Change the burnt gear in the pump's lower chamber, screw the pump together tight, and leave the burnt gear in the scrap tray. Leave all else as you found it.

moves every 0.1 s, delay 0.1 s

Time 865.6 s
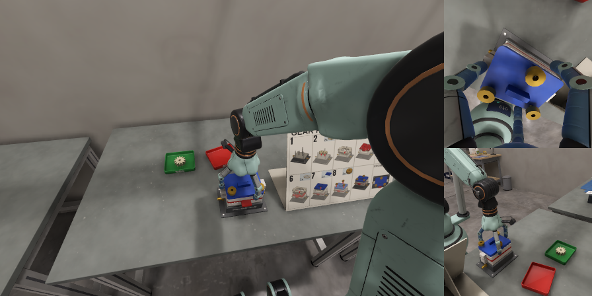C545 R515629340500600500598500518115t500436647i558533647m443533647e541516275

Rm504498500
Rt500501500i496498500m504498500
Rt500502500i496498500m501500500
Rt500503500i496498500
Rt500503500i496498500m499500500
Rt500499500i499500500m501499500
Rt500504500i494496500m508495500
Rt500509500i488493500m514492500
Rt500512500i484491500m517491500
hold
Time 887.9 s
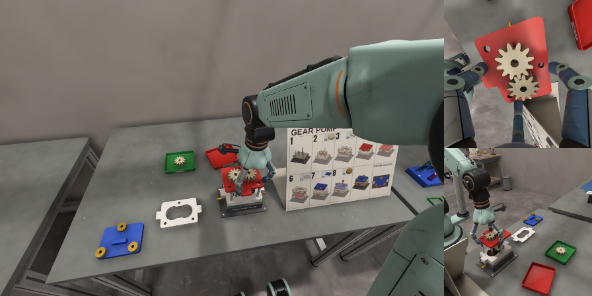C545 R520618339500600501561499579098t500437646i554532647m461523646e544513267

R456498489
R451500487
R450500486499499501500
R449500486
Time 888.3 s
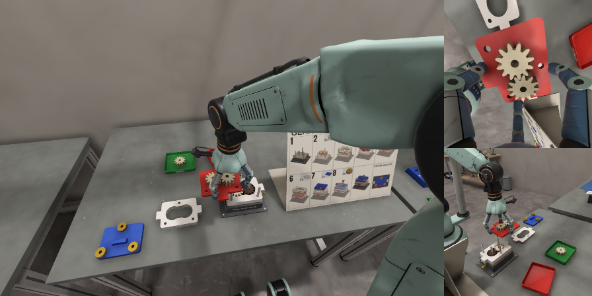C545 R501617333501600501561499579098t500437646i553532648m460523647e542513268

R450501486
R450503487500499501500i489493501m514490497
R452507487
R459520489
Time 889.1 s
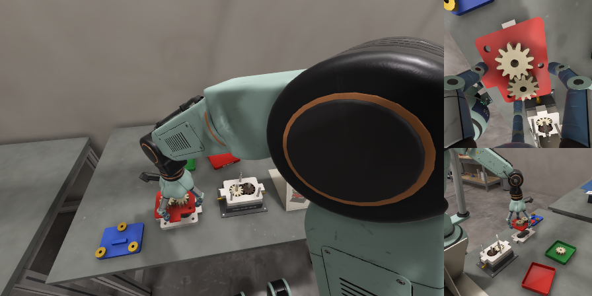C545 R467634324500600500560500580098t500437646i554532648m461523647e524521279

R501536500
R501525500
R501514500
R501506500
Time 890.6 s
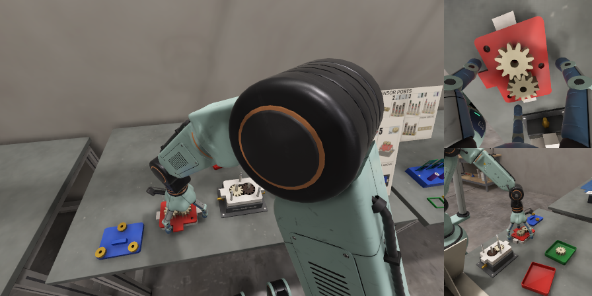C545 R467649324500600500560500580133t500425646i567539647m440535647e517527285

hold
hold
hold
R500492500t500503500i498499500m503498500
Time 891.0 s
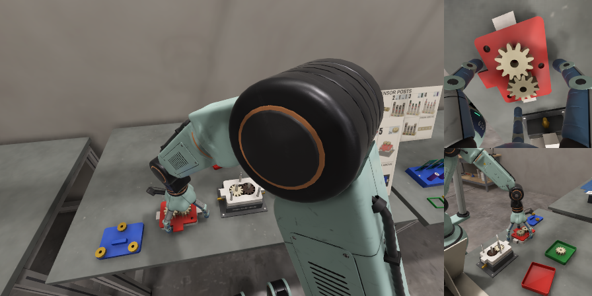C545 R467649324500600500560500580129t500428647i562536647m437537647e517527285

R500481500t500503501i496498501m505497501
R501466500t500502500i498499500m502499500
R501455500500499500500t500502501i496498501m504498501
R505449501500494500500t500500499i500500499m499500499
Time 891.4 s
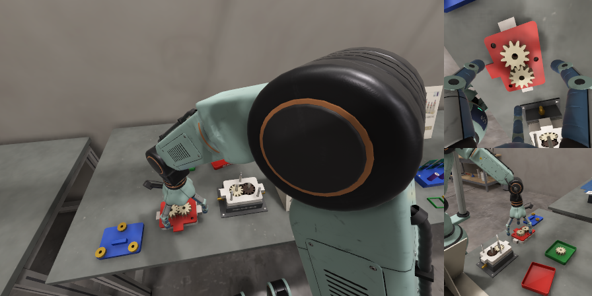C545 R467637324499600501560500580122t500430647i560534648m440535647e521524281

R511452504500486499500t500503500i496498500m505497500
R524463508499471499500t500499499i502501499m499501499
R535475512499456500500t500499500m498501500
R541488513500450500500
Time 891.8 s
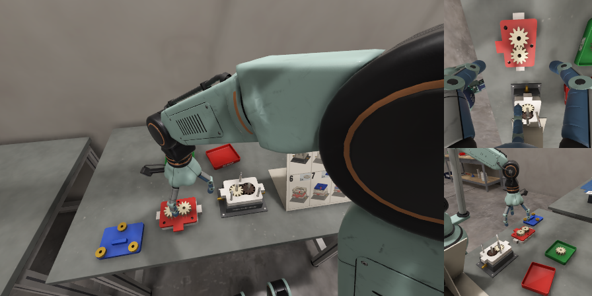C545 R475619326499600500529500596119t500431647i558534647m442534647e531517274

R542496513500448499500
R544500514500446499500
R543501514500447499500
R544500514500446499500
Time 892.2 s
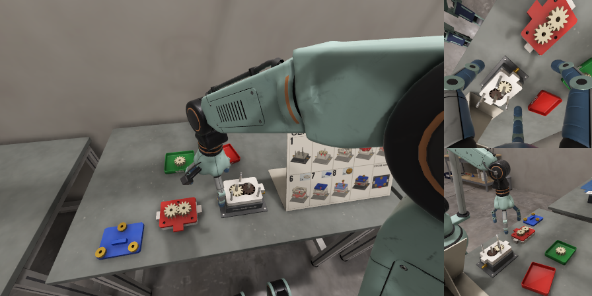C545 R494617332499600500452499588123t500430647i560535647m440535647e539514270

R543500514500446499500
R544501514500445500500
R542502513500448500500
R535505511500457499500
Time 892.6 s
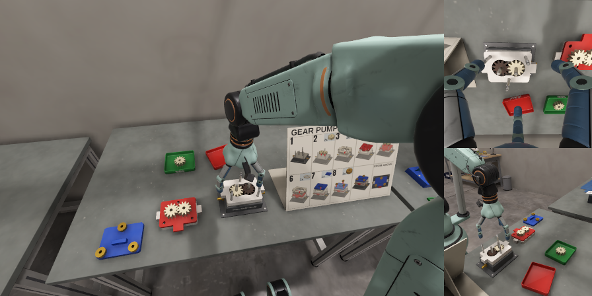C545 R513617339499600500403499525123t500430647i560535647m440535647e543513268

R526510509500468499500
R514524505500482499500
R505537502501494499500
R501539500
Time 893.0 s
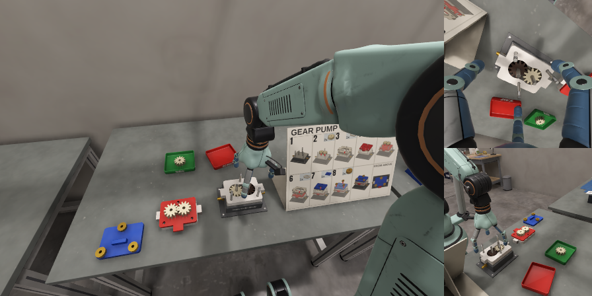C545 R522625342499600499401499485123t500430647i560535647m440535647e543514271

R500533499
R500524500
R500517500500500500500
R500509500
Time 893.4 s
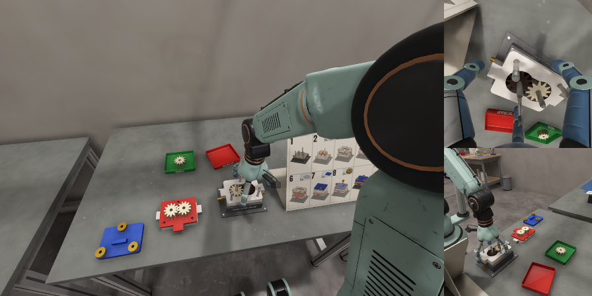C545 R523638342500600500401500484123t500430647i560535647m440535647e541517279

hold
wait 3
Rt500506500i496498500m504498500
hold
Ri496498500
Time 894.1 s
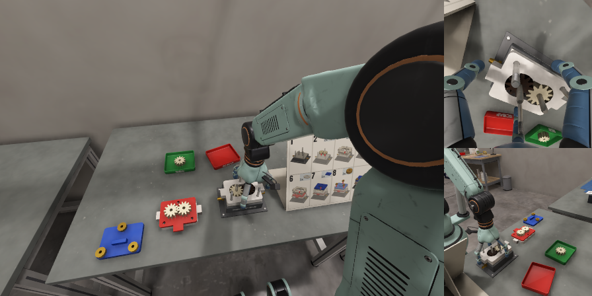C545 R523639342500600500401500484122t500431647i560534647m440534647e541518280

Ri496498500m504498500
Rt500501500i496498500m504498500
Rt500496500i496498500m504498500
Ri496497500m504498500
Ri500499500m504498500
Ri501500500m499500500
Rt500506500i495497500m504497500
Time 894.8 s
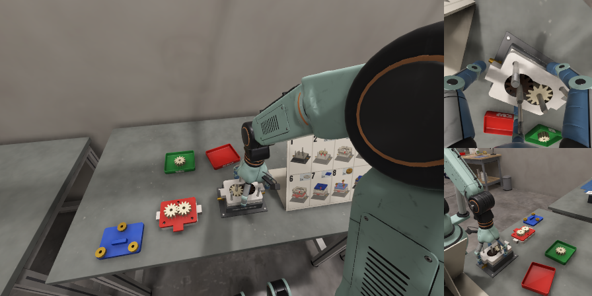C545 R523639342500600500401500484111t500432647i554530647m447530647e541518280

Rt500511500i489494500m510494500
Rt500515500i483491500m516491500
R500500500
Ri484492500
Rm515493500
hold
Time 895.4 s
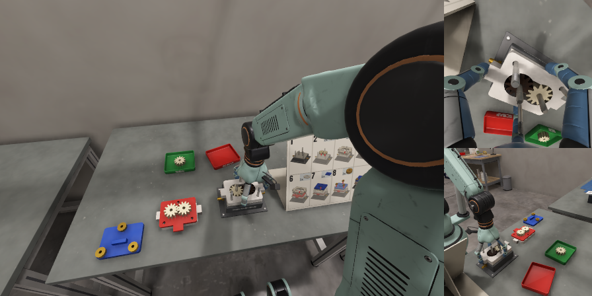C545 R523639342500600500401500484103t500439647i552529647m449528647e541518280

hold
R500492500
R500483500
R500477500
R500472500
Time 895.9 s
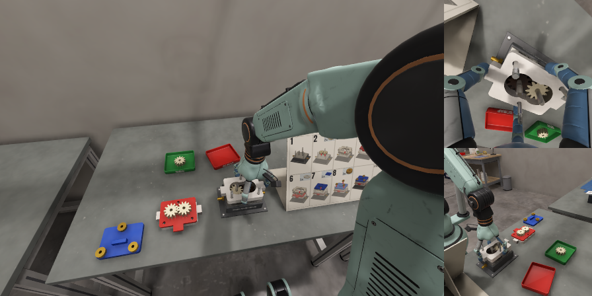C545 R523634342500600500401500484103t500439647i552529647m449528647e541517278

R500470500
R499471500
R497472500
R493474501500499500500
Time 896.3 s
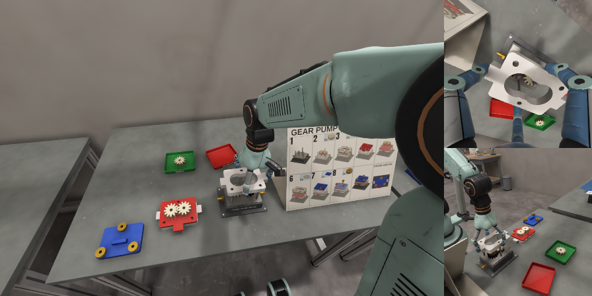C545 R522622342500600500401500484103t500439647i552529647m449528647e543514271

R479484502500496500500
R464493503500494500500
R453499504499493500500
R448500504499492500500
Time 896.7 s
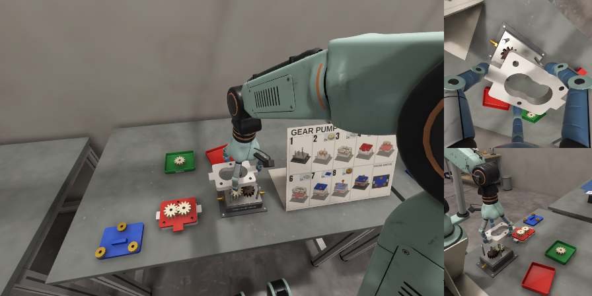C545 R511616343501600500402501478103t500439647i552529647m449528647e542514270

R446500504500492501500
R444500503500491501500
R444500504500491501500i484493500m516494500
R444500504500492501500
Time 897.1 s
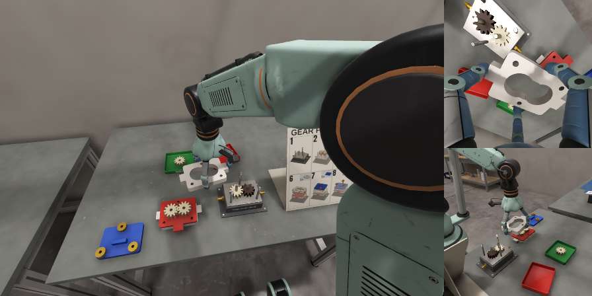C545 R486616344501600500406501465103t500439647i552529647m449528647e534518278

R446500504500492501500
R446500504500492501500
R445501504500491501500
R445501504500491501500
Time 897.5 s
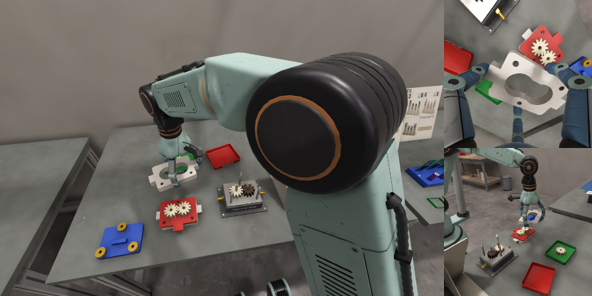C545 R462616345501600500411501454103t500440647i552529647m449529647e521526286

R446500504500492502500
R446501504500492502500
R446507504500492501500
R449516504500492501500
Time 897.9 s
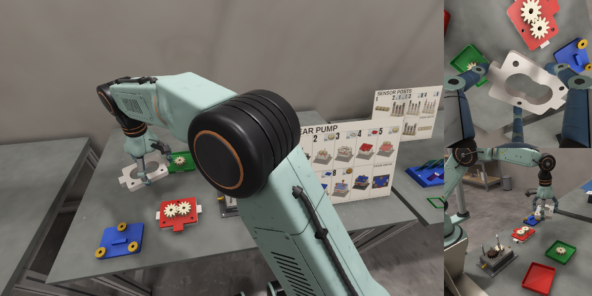C545 R438616347500600499418500443103t500440647i552529647m449529647e506538292

R460530503501494501500
R472542502501496501500t500509501i483494500
R486549502500498501500
R496552501500499501500
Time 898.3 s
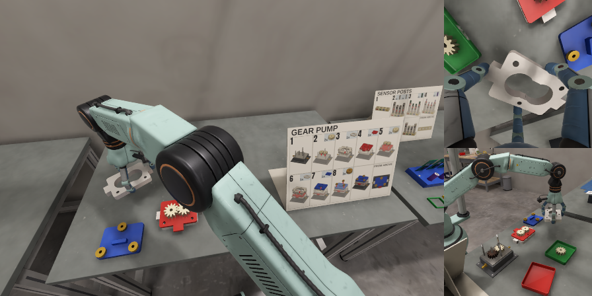C545 R422631347501600500423500436103t500440647i552529647m449529647e491555296

R501545501
R502536500
R501526500
R500514500
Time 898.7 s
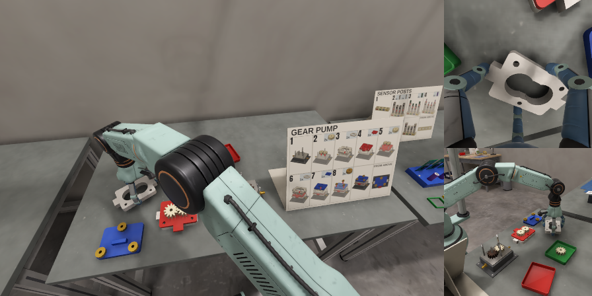C545 R422650347500600499423500436103t500440647i551530647m449529647e489562298

hold
R501502500
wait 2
R500501500t500506500i488494500m513495500
Rt500502500i496498500m504498500
Rt500499500i501501500m499501500
R501500500t500497500i502502500m497502500
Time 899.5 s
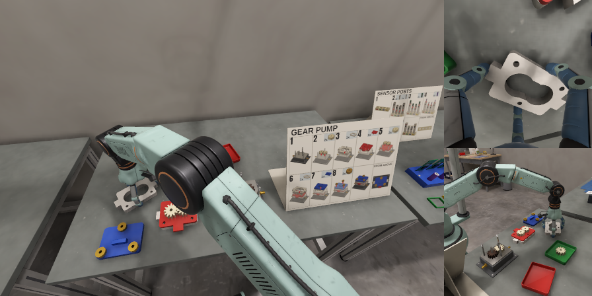C545 R421652348500600500423500436104t500440647i552530647m448529647e488563299

Rt500495500i504503500m496503500
R500500500t500491500i508505500m492505500
Ri506503500m494504500
Rt500496500
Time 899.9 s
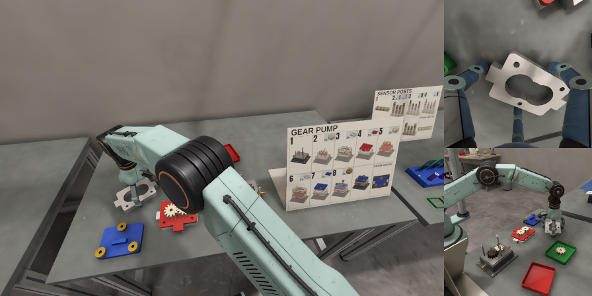C545 R422652348500600500423500436115t500434647i556533647m444532647e488562299

hold
hold
hold
hold
R500492500t500507500i495497500m504498500
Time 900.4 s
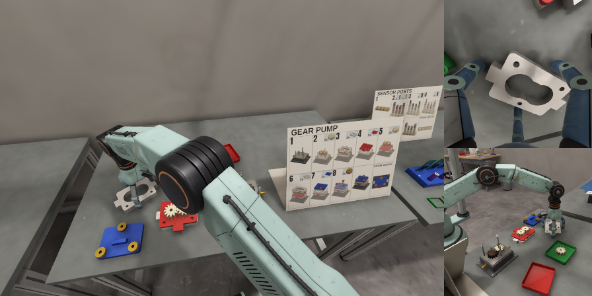C545 R422652348500600500423500436123t500430647i560534647m440535647e488563299

R500482500t500512500i490494500m510494500
R500469500i490494500
R500457500t500507499i490494500m510494500
R504451500500504500500t500504500i490494500m510494500
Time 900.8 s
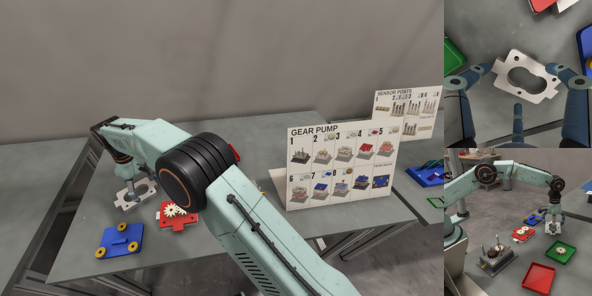C545 R422641348500600500423500436102t500441647i551529647m449530647e489560298

R511451499500508500500t500504500i490494500m510494500
R524459499500516499500t500505500i490494500m510494500
R536466498500526499500t500508500i495497500m509495500
R545478497500532499500t500508500i496498500m504498500
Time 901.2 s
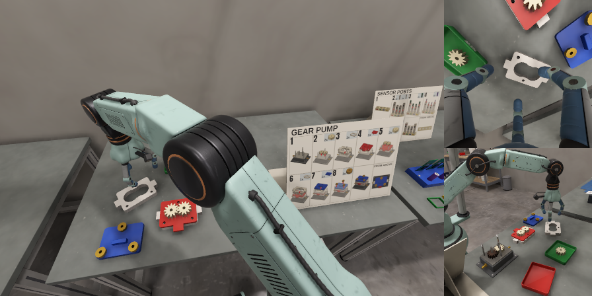C545 R429622347500600500412500452080t500447647i539522647m460523647e496549295

R549490497499535499500t500510500i496498500m504498500
R551497497499537500500t500501499m504498499
R551499497500537499500t500504499i491495498m510494498
R552499497500537499500t500502500i498499500m502499500
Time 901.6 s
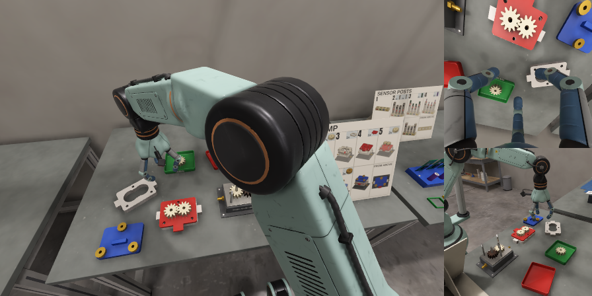C545 R451618346499600500400499505068t500455646i535520647m465520646e511533290

R551500497500537499500t500507499i495497499m505497499
R551500497499537499500t500504500i503502501m496502501
R551500496499537499500
R553500496500538499500t500500501
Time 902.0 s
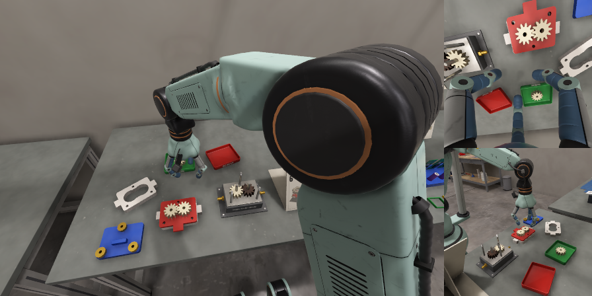C545 R474618345499600500419500558059t500460646i532519646m468518646e525524284

R553499497500538499500
R551499497500537499500
R551500497500537499500
R552500497500538499500
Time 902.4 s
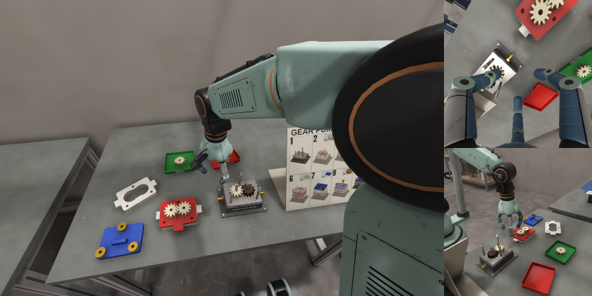C545 R497618344499600500464500593063t500460647i534520647m466520647e536518277

R552500497500538499500
R549500497500535499500
R544501497500532499500
R530507498499522499500
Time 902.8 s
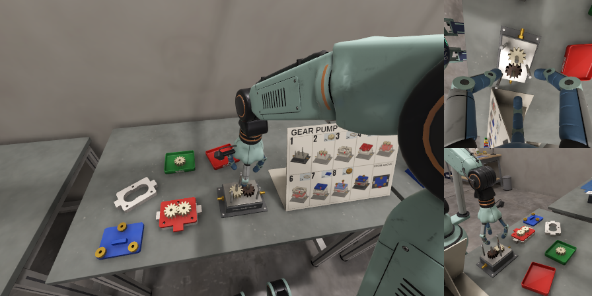C545 R519618343499600500519500598063t500460647i534520647m466520647e543514270

R518515499499513499500
R508528500500506499500
R501537500
R499533500
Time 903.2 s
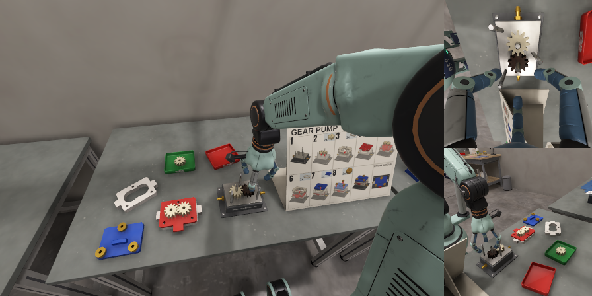C545 R527627342500600500536501593063t500460647i534520647m466520647e544515272

R500526500
R500519499
R500514499
R500507500
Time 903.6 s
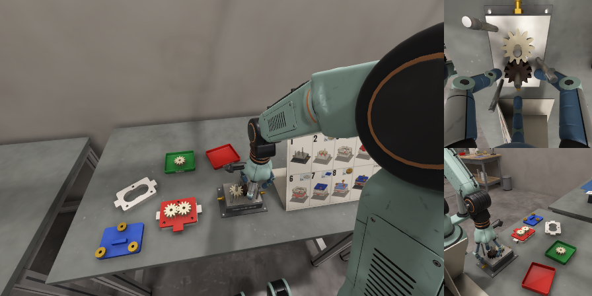C545 R526638342500600499536500593063t500460647i534520647m466520647e542517279

R500502500
hold
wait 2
Rt500505500i496497500m505498500
hold
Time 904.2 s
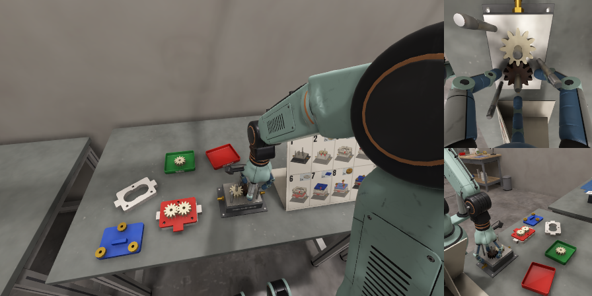C545 R526639342500600500536500593063t500460647i534520647m466520647e542518280

Rt500505500i496497500m505497500
Rt500506500i495498500m504497500
Rt500505500i495498500m504497500
Rt500503500i495498500m504497500
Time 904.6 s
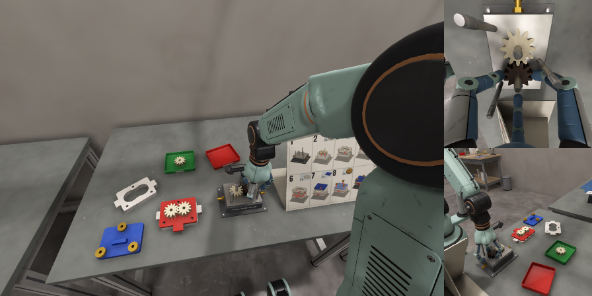C545 R526639342500600500536500593050t500467647i529517647m472516647e542518280

Rt500500499i500500499m505498500
Rm505498500
Rm505498500
Rm504497500
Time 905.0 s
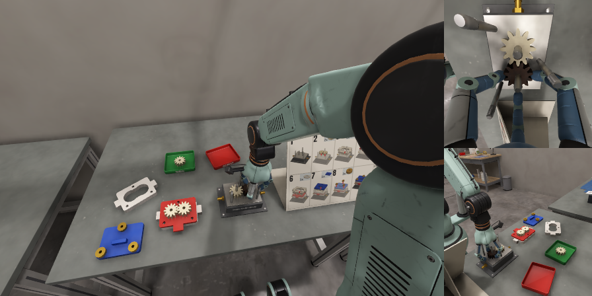C545 R526639342500600500536500593047t500467646i529517646m477514647e542518280

Rt500500501m504497500
Ri501500500m504497500
Rm505497500
Rm505497500
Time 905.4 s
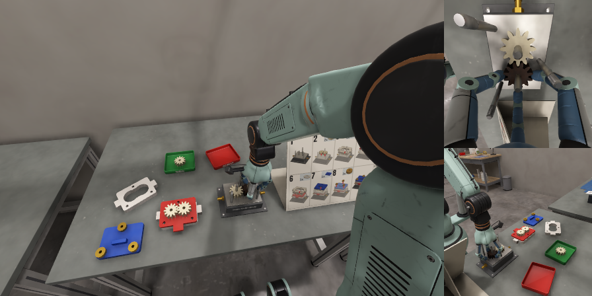C545 R526639342500600500536500593044t500466647i530517646m482510647e542518280

Rt500500499m505497500
Rm505497499
Rm505497499
Rm505497500
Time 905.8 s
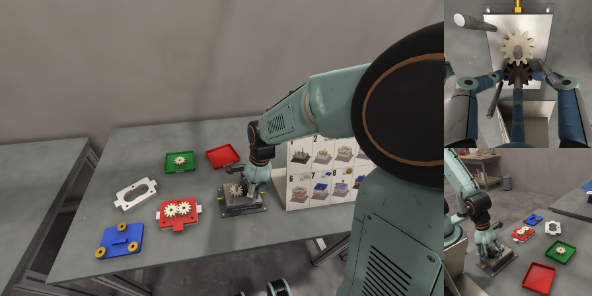C545 R526639342500600500536500593040t500466647i530517646m487507647e542518280

hold
Rm504498500
Rt500502500i498499500m502499499
Rt500507498i492496498m507496495
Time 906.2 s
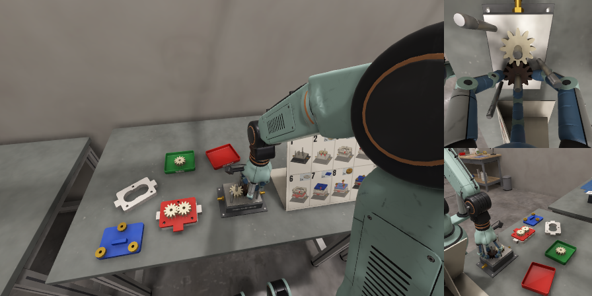C545 R526639342500600500536500593037t500466646i531517646m491505647e542518280

Rt500511497i487493496m511493492
Rt500511497i486493496m512492492
hold
Ri488493496m511493493
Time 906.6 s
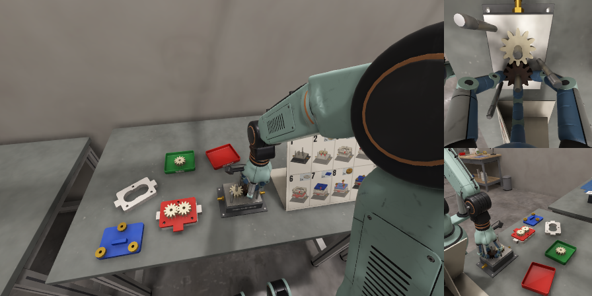C545 R526639342500600500536500593033t500468646i528516646m492505646e542518280

Rt500506498i493496498m507495496
hold
hold
R500493500t500507498
R500486500
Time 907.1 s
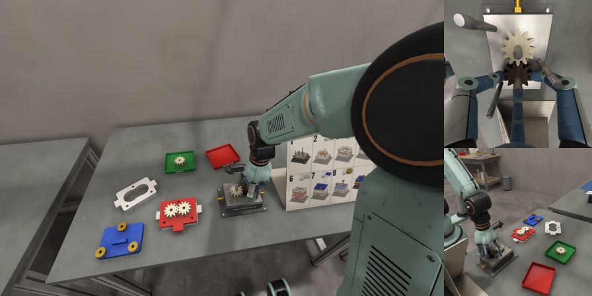C545 R526639342500600500536500593034t500467646i528516646m492504646e542518280

R500480500t500509497i491495497m509494494
R500476500t500507498i493496498m507496496
R500475500
R500475500t500508498i491495497m508495495
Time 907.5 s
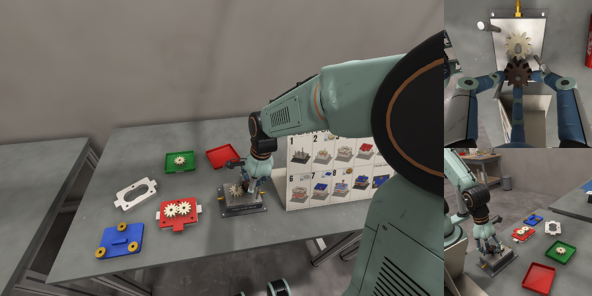C545 R526631342500600500536500593033t500468646i528516646m492505646e543516275

R500475501t500509497i490494496m510494494
R500476502t500510497i488493496m511493493
R497480508500502500500
R492486516500505500500
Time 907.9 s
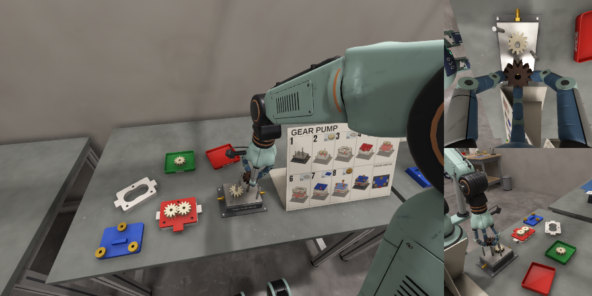C545 R526619343500600500536500593033t500468646i528516646m492505646e544514269

R486492529500509500500
R481498539500513500500
R479501545500515500500
R478501547500515500500
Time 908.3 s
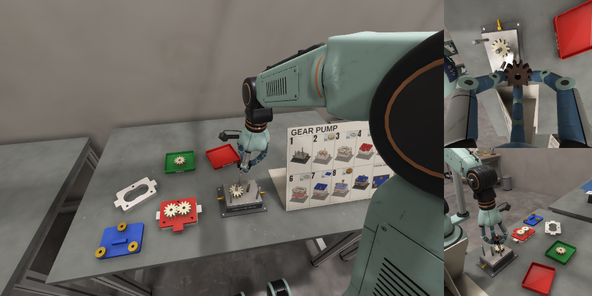C545 R521615354500600500548500588033t500468646i528516646m492504646e542517278

R478500546500514500500
R478501546501514500500
R479505546501514500500
R479510545501514500500
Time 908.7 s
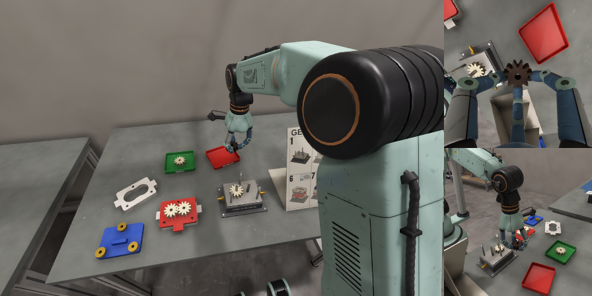C545 R511615375500600499566500575033t500468646i528516646m492504646e535528296

R481522539501512500500
R486535530501510500500
R492542517501506501500t500510497m510493494
R497545507
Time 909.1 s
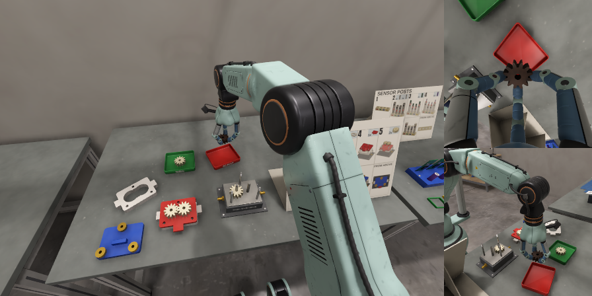C545 R503625391501600499579500561033t500468646i528516646m492504646e529543311

R500534502
R500522500501500500500
R500510500
Rt500507498i493496498m506495497
